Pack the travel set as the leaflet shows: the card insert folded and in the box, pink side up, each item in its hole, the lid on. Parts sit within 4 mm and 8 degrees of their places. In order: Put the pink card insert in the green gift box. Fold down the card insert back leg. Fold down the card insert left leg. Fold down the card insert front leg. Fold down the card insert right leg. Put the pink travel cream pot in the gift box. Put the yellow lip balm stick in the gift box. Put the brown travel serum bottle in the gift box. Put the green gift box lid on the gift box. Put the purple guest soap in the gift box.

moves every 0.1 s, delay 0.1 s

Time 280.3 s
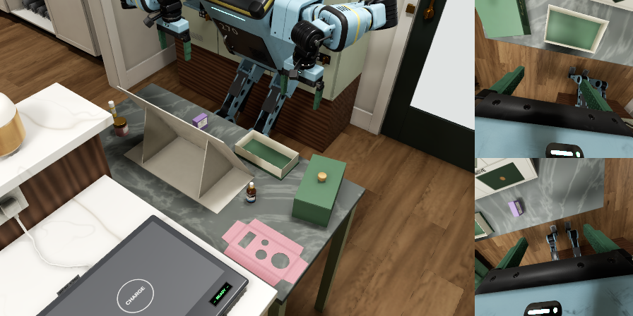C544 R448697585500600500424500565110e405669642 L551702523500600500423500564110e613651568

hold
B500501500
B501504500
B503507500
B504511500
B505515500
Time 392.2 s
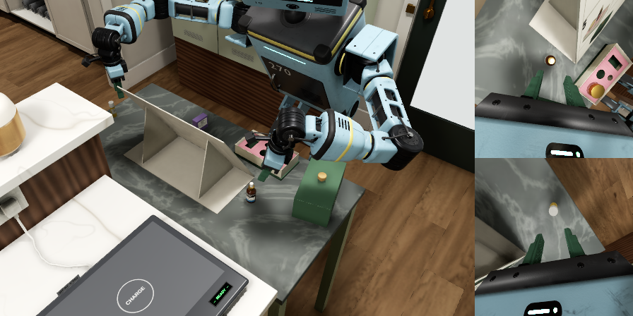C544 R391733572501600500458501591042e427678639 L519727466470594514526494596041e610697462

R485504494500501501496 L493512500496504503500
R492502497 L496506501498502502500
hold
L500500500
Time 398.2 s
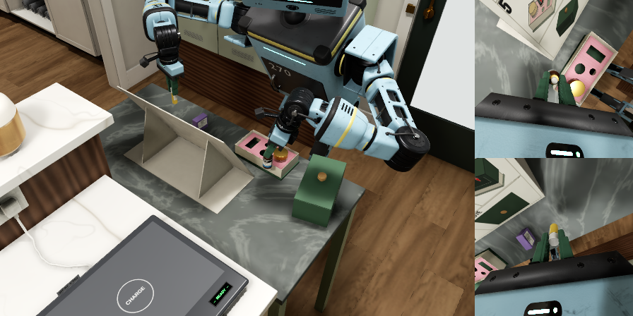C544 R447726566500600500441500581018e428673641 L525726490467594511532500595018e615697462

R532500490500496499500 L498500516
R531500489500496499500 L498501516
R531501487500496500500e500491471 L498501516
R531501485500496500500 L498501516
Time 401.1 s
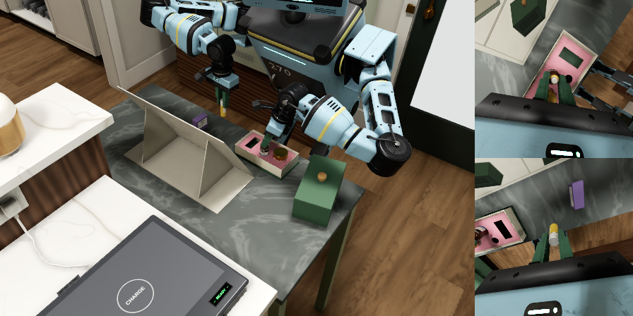C544 R490726550500600500427500568018e432664600 L524736510467594511532500595018e606703463

L500508501
L500507500
L500505500
L500503500
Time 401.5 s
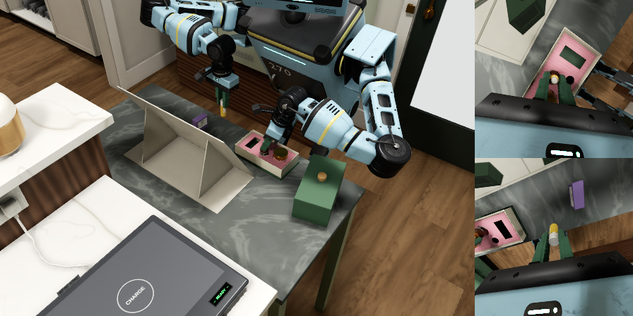C544 R490726550500600500427500568018e432664600 L524739510467594511532500595018e606705464

L500502500
hold
L500501500
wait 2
L500501500500500500516
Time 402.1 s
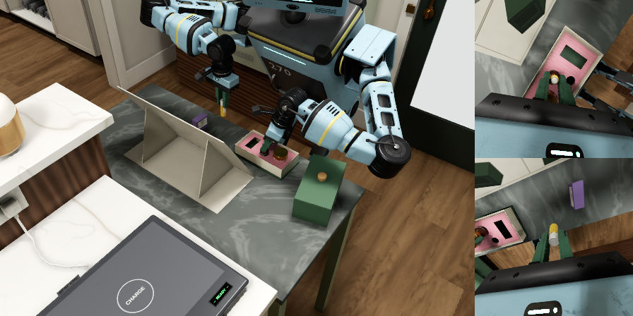C544 R490726550500600500427500568018e432664600 L524740510466594511532500595018e606706464

hold
hold
hold
hold
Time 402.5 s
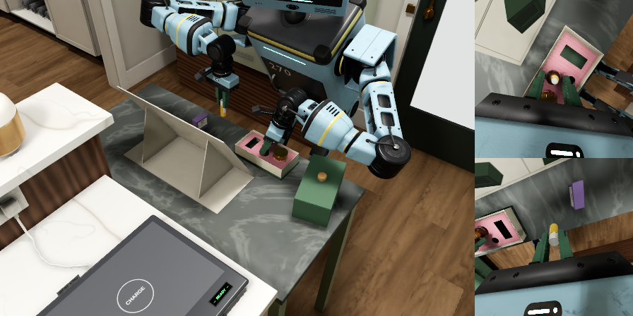C544 R490726550500600500427500568018e432664600 L524741510467594511532500595034e606706464

hold
L501496499e500494498
L502493499500500500504
L503489499
R500499500 L505486497
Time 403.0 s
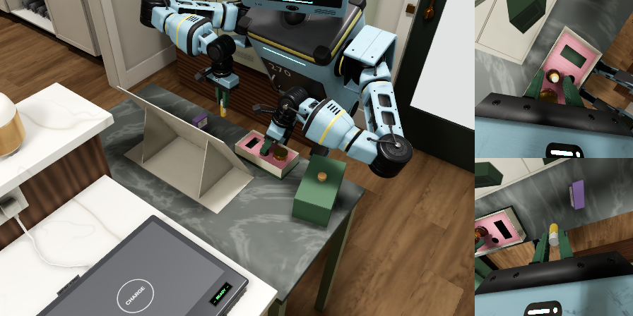C544 R490726550500600500427500568018e432665600 L525738510466594511532500595038e607703463

L508484494500500499500
L510483492499500498500
R503500498 L512484489499501497500
R506500495e504496491 L514486487499501496505
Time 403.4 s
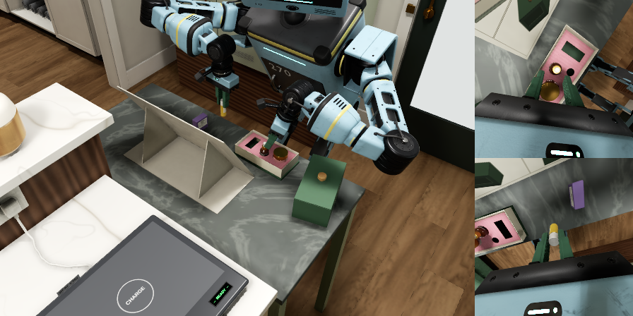C544 R490726550500600500427500568018e432665600 L528731507468594510532500595038e609700462

R510500492 L515488485499501496500
R513500490 L515489483498501496500
R517501487 L516490483498501496500
R519500485 L516490483498501495500
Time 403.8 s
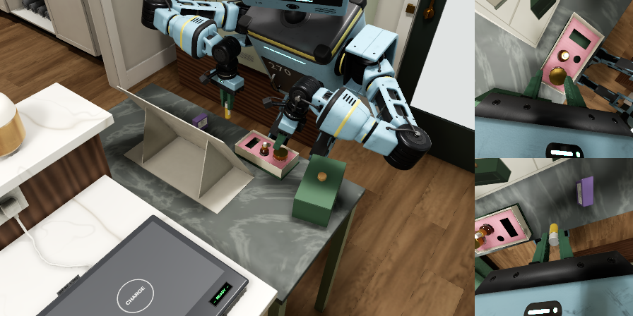C544 R496726545500600500427500568018e436663592 L536726500475596509534500594043e617694462

R520500483e513496476 L516492483499500495500
R520501484 L515494483499500496500
R520501484 L516496483498501496500
R520500484 L517497482498501496504
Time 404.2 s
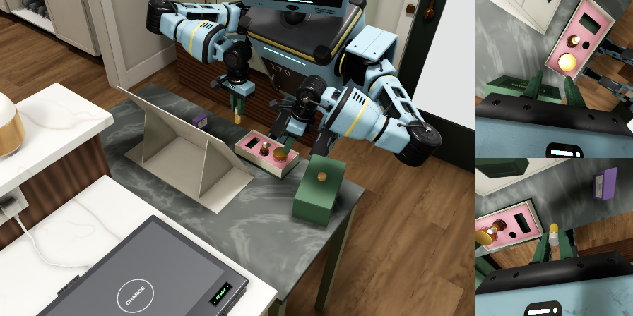C544 R504727539500600500427499568018e440662584 L542723493480598507535500594043e621692463

R520500484 L517499481498501495500
R521500484 L517500481498501495500
R520500484e517496481 L517501482498500496500
R520500485 L517501482498500496500
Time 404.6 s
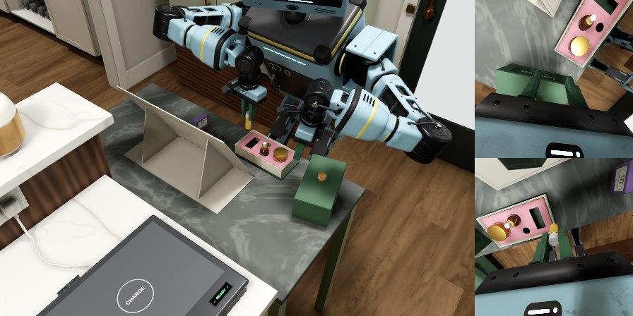C544 R513727532500600500427499568018e447662574 L550722485487599505536500593047e628691464

R520501485 L518501482498501495500e514494504
R520503484 L518501481498501495500
R519505484 L517501481498501496500
R518507485 L516501482499501496500
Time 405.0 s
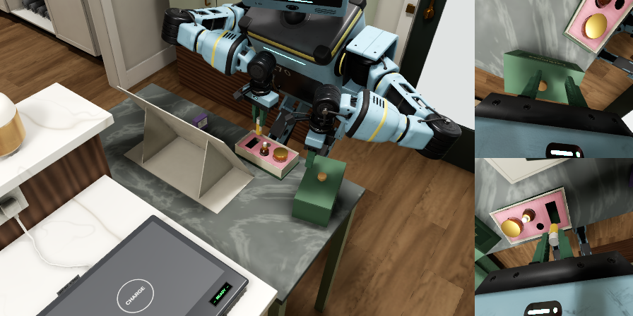C544 R521727525500600500427499568018e455662566 L558723477494600502537500593047e634689466

R515508487 L515501484499500496500
R511508491 L512501487499500497500
R506508495 L509501490499501498500
R503508497 L506500493499500498500
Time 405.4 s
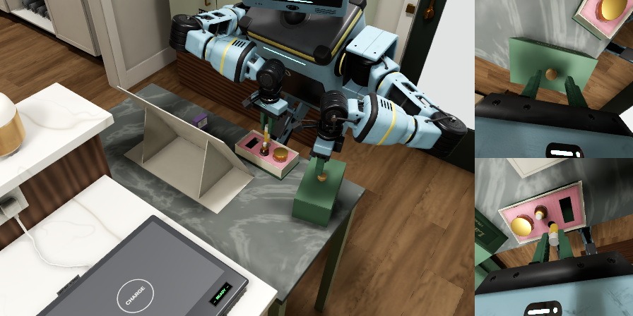C544 R527731520500600500427500568018e462664560 L564723470499600501538499592047e639689468

L503500497499500499500
hold
hold
L500500500
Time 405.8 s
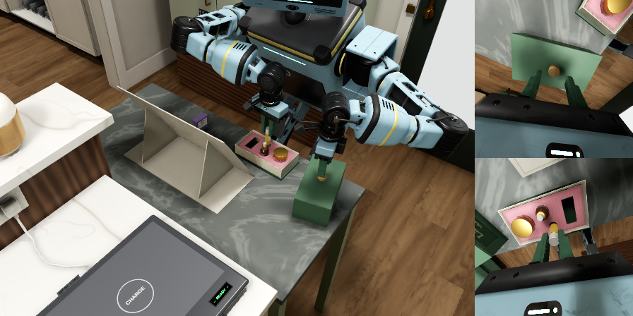C544 R528733520500600500427500568018e463666559 L565723469500600500538500592047e640688468

R500500500
R501502499
R502503499
R501504499
R500504500
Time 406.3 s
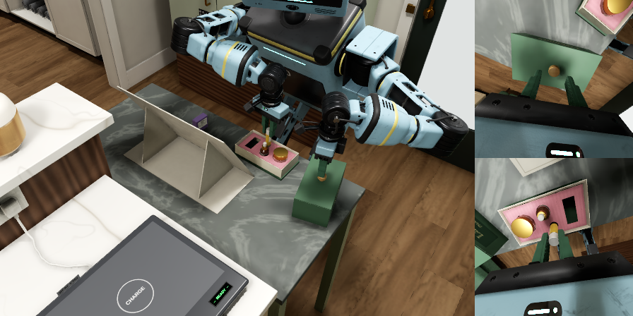C544 R528733519500600500427500568018e463666559 L565723469500600500538500592047e640688468

R500504500
R500504500
R500504500
R500504500
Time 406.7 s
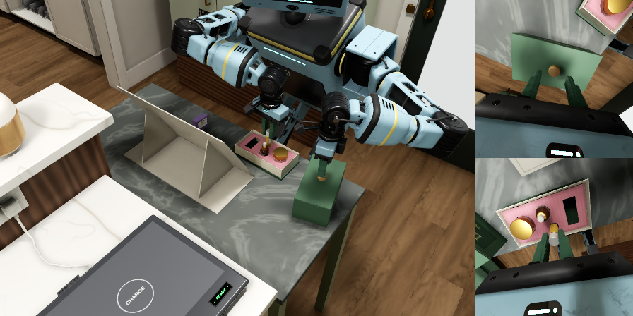C544 R528735519500600500427500568018e463667558 L565723469500600500538500592047e640688468

hold
R500501500
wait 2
R500503500
R499507500
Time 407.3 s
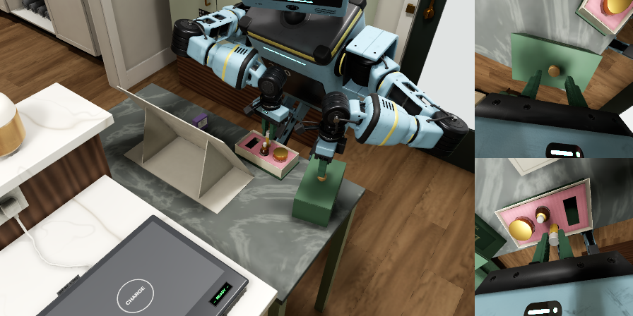C544 R528736519500600500427500568018e463668558 L565723469500600500538500592047e640688468

R499509500
R500509501
R500508501
R500507500
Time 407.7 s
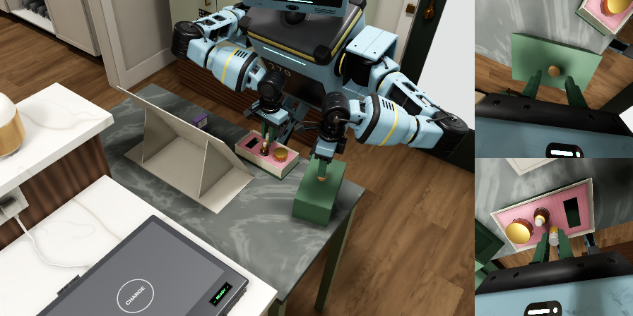C544 R528740519500600500427500568018e463669558 L565723469500600500538500592047e640688468

R500505500
R500504500
R500503500
hold
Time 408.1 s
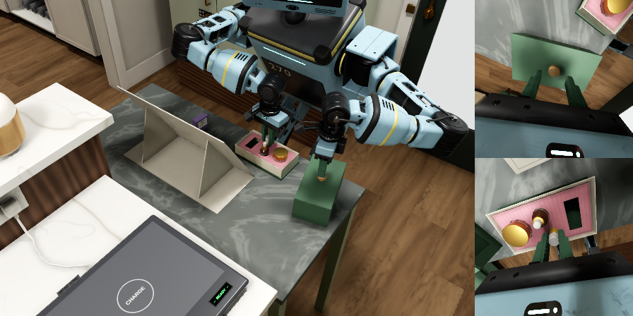C544 R528742520500600500427500568018e463671557 L565723469500600500538500592047e640688468

R500501500
hold
hold
R500500500500500500514
R500500500500500500512
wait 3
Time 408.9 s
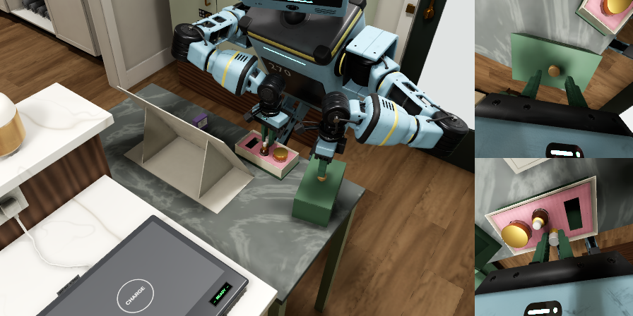C544 R528742520500600500427500568028e463671557 L565723469500600500538500592047e640688468

hold
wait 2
R500496500 L500501500
R500491500
R499485500500500500505e499489503 L500502500
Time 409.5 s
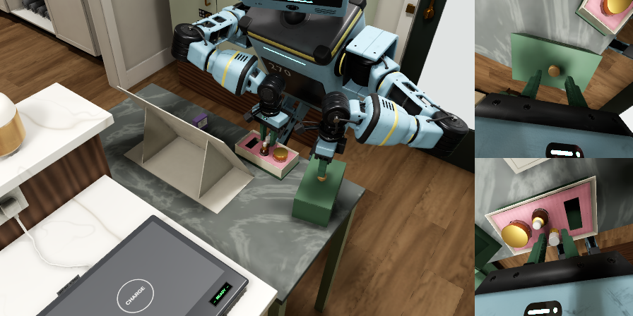C544 R528742520500600500427500568030e463671557 L565724469500600500538500592047e640688468

R498482502500500500504 L500503500
R491484506 L501504500
R483488510 L501505500
R477491513 L500504500
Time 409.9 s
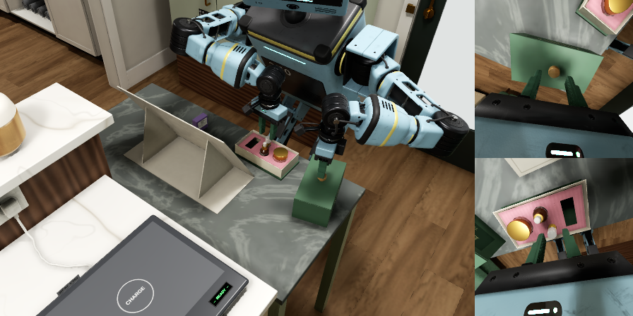C544 R526735521500600500427500568034e461666560 L565725469500600500538500592047e640688469

R474493515500500500503 L500504500
R473494516 L500504500
R473495515 L500504501
R473496515e479496525 L500504501
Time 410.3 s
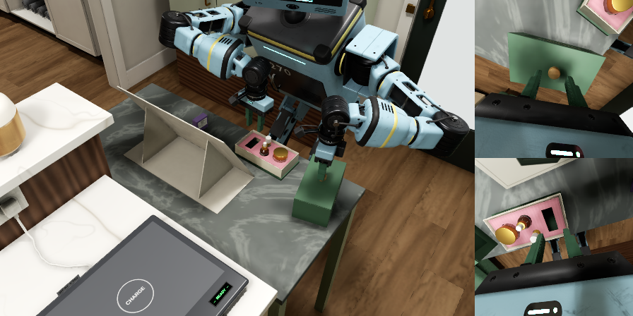C544 R514731528500600499427500568037e449665571 L565727469500600500538500592047e641689469

R472498515 L500504500500500500503
R472501515 L501504500
R471502515501500500503 L500504500500500500495
R472503516 L500504500
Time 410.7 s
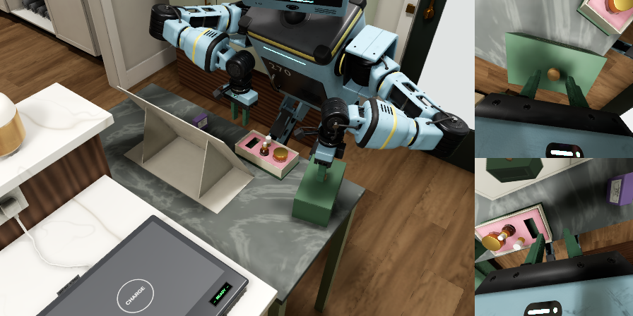C544 R503731533500600499427500568037e442665580 L565728469500600500538500592050e641690469

R472503516500499500500e484502529 L500504500500500500494
R472503515 L500505500
R472502515 L500504500
R472502516 L500504500
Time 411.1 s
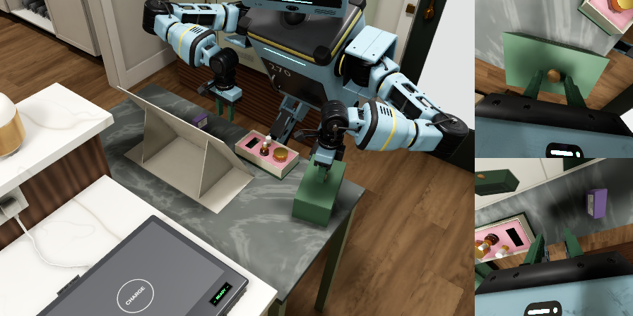C544 R491732540500600500426500567040e435666592 L565730469500600500538500592043e641691469

R472503516500500500505 L500505500
R473504515e491503530 L500505500
R474505514 L500504500500500500497
R477507512500500501497 L500503500500500500507
